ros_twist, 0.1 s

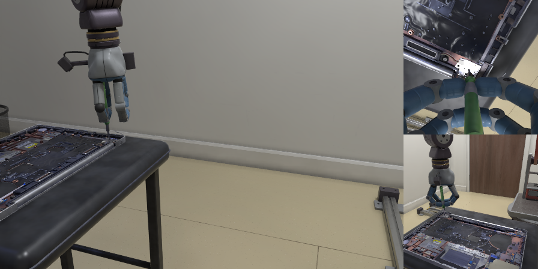R 776 -373 528, -6 -3 -100, 45 -89 0, 6, tips 18 -11 128, 18 11 129, -18 5 133, -18 -4 133. Camera 374 237 751, 31 -89 -34, -94 -33 0

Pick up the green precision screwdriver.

twist: {linear: {x: -0.010, y: 0.002, z: -0.003}, angular: {x: 0.00, y: 0.00, z: 0.00}}
gripper: {position: 0.000}
thumb: {thumb_x: 0.000, thumb_y: 0.000, thumb_z: 0.000}
index: {index_x: 0.000, index_y: 0.000, index_z: 0.000}
middle: {middle_x: 0.000, middle_y: 0.000, middle_z: 0.000}
ring: {ring_x: 0.000, ring_y: 0.000, ring_z: 0.000}
